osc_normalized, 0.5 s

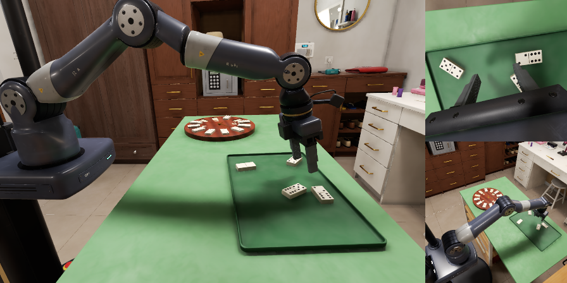R 760 -39 64, 23 6 -97, 23 -97 -1, 64. Base. Camera 583 -564 316, -9 93 -35, 100 8 -4

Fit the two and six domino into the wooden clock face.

[0.138, -0.384, -0.087, 0.000, 0.001, -0.171, -0.16, 0.000, 0.000, 0.000]
